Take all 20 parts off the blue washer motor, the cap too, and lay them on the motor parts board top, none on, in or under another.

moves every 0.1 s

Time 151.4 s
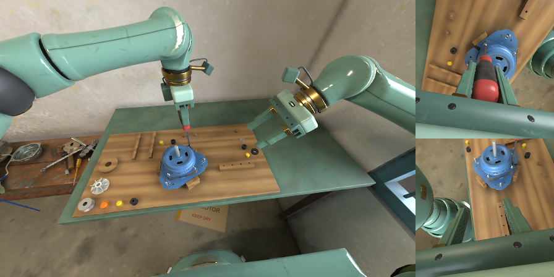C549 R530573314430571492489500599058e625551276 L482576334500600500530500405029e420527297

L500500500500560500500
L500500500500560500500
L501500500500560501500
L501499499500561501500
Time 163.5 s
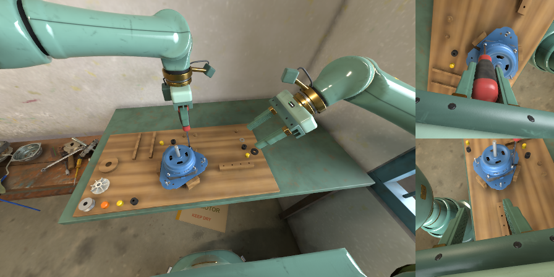C549 R530573315430571492489500599058e625551276 L482576334499600499531500405029e423511294

L500500499501444499500
L501501499501443500500
L501501500500443500500
L501501500500445500500
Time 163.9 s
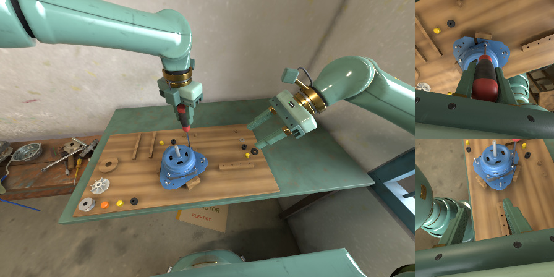C549 R530573315430571492489500599058e625551276 L482576334499600500587500451029e427503291

L501501500501445500500
L501500499501444500500
L501500500501444500500
L501501500501443500500
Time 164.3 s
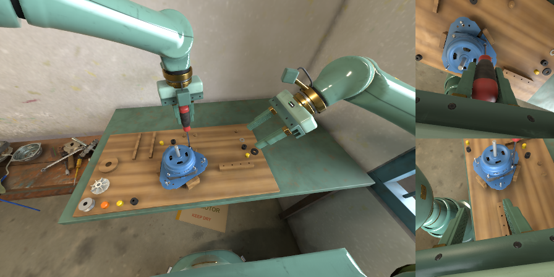C549 R530573315430571492489500599058e625551276 L483576334500600499591501541029e433496287

L500501500501444500500
L500500500501444500500
L500500500500448500500
L500500500500467500500
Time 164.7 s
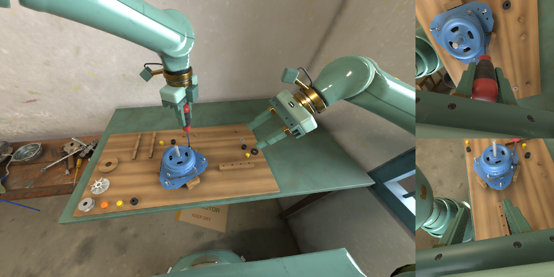C549 R530573315430571492489500599058e625551276 L483577334500600499533501594029e439491284

L500500500500488500500
hold
hold
L500497500500507500500e493503502
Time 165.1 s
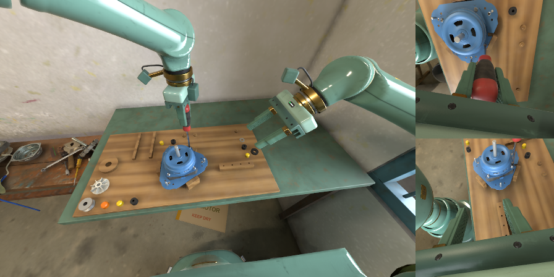C549 R530573315430571492489500599058e625551276 L483576334500600499523501597029e439491284

L500495499500516500500e484509506
L500496498500535500500e469525514
L499499499500551500500e464538519
L498500501500558500500
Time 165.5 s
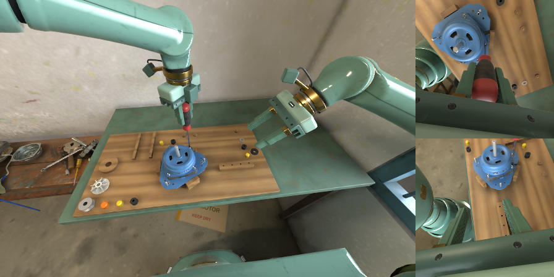C549 R530573315430571492489500599058e625551276 L483575333500600500566501576029e428501290

L499499500500559500500
L500499498500560500500
L499500499500561500500
L499501500500560500500
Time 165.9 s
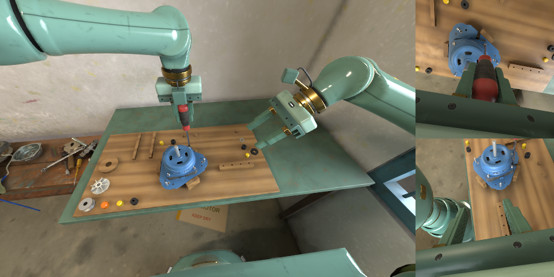C549 R530573315430571492489500599058e625551276 L482575334500600500600500496029e422511294

L499500500500560501500
L500500499500560501500
L500500499500560500500
L500500500500560500500
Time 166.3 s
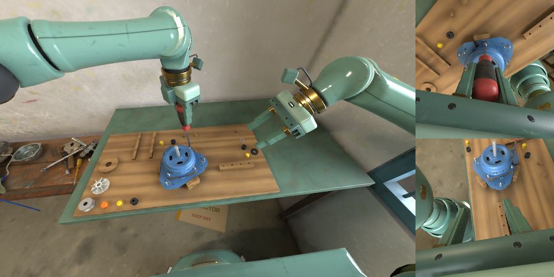C549 R530573315430571492489500599058e625551276 L482575334500600500560500420029e420521296

L500500500500561501500
L500500500500560501500
L500499500500560501500
L500499500500560500500
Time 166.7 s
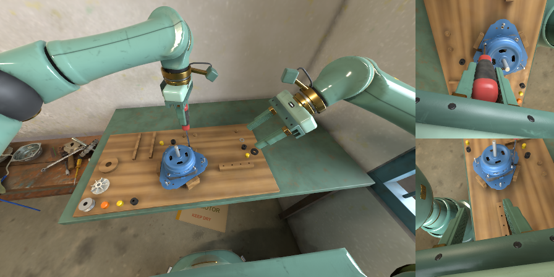C549 R530573315430571492489500599058e625551276 L482575334500600500474500403029e420530298

L501500501500560500500
L501500501500560501500
L501500500500560501500
L501500499500560500500
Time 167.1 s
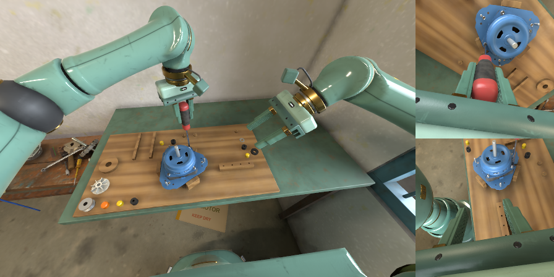C549 R530573315430571492489500599058e625551276 L483575334500600500408500460029e422538299

L501500499500560500500e505515501
L501499499500561500500e503508501
L501499499500561500500e502501501
L501499499500560500500e501501500
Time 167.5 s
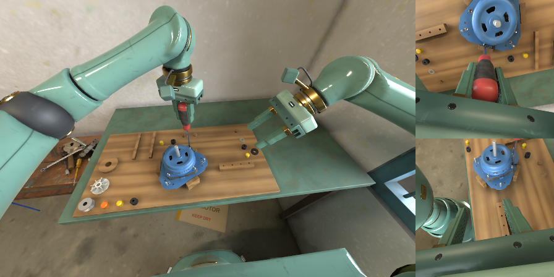C549 R530573314430571492489500599058e625551276 L483575334500600500412500547029e423542299

L501499499500560500500e501500500
L501500498500560500500e501502500
L501499499500560501500
L500499499500560501500
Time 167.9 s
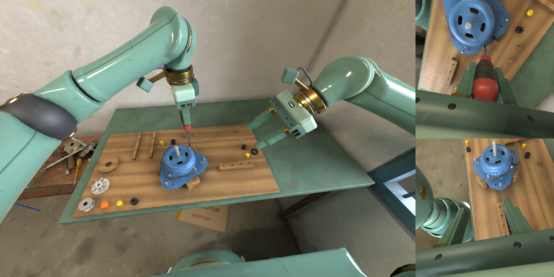C549 R530573315430571492489500599058e625551276 L483575334500600500469500595029e424544299

L500500498499557500500
L500500499499536500500
hold
hold
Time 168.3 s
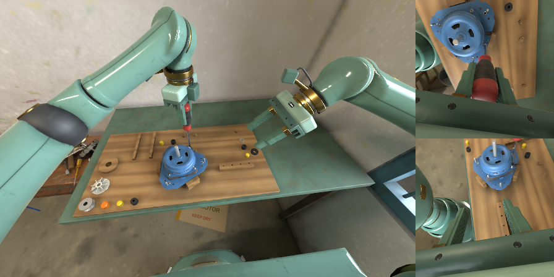C549 R530573315430571492489500599058e625551276 L483576334500600499534501594029e426548299

L500499499501500500500
hold
L500499499500500500500
hold
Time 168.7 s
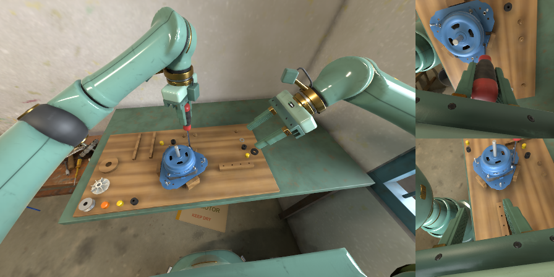C549 R530573315430571492489500599058e625551276 L483575334500600500534500594029e426548299

L500501499
L500503499
L500505500
L501505500500499500500
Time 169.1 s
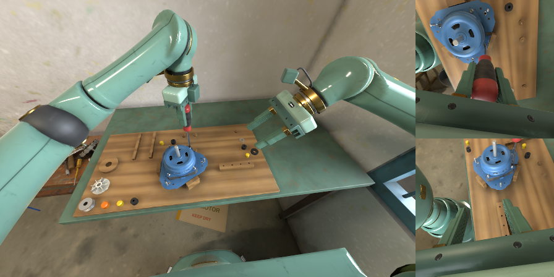C549 R530573315430571492489500599058e625551276 L484576334500600499534501594029e426549299

L501503500500493500500
L500502500500485499500
L500501500500468499500
L500501500501453499500
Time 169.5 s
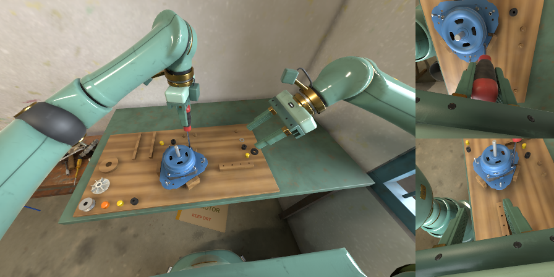C549 R530573315430571492489500599058e625551276 L483576334500600499518501598029e425547299

L500501500501446500500
L500501501500445500500
L500501501500445499500
L500501500501445499500
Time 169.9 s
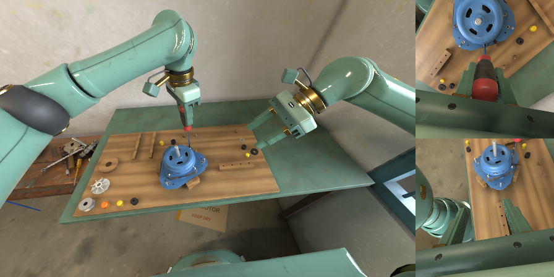C549 R530573315430571492489500599058e625551276 L484576334500600499443500582029e422538299

L500501500501445500500
L500501500500445500500
L499501500500446499500
L499501500500446499500
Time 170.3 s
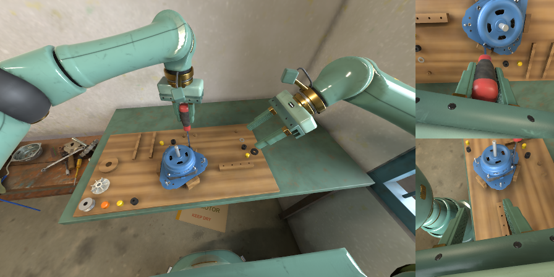C549 R530573315430571492489500599058e625551276 L483577335500600500400500505029e421530298

L500501499500445499500
L500500499500445499500
L501500499500446499500
L501501499500445499500
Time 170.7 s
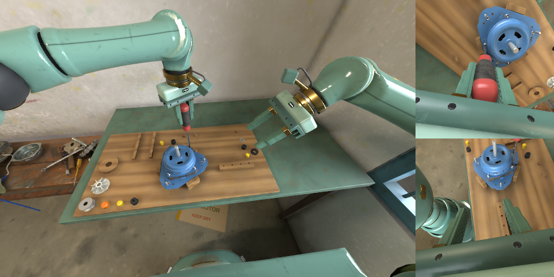C549 R530573315430571492489500599058e625551276 L483577335500600500428500431029e421522296

L501501499501445499500
L501500499501445499500
L501500500500445499500
L500501500500445499500
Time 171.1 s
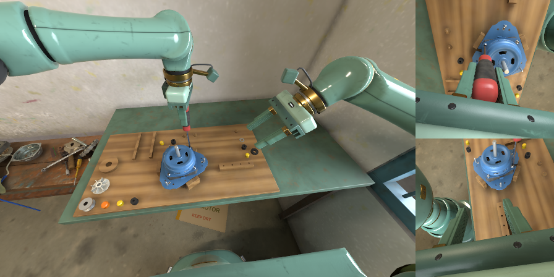C549 R530573315430571492489500599058e625551276 L483577334499600500502500400029e423514295

L501501499501446499500
L501501499501445499500
L501500500501445499500
L501501500501445499500
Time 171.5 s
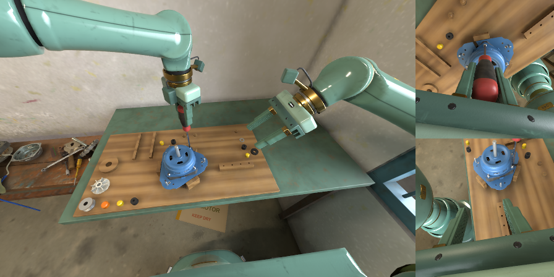C549 R530573315430571492489500599058e625551276 L483577334499600500574500433029e426506292

L501501500501445499500
L501500500501446499500
L501500500501445499500
L501500500501445500500
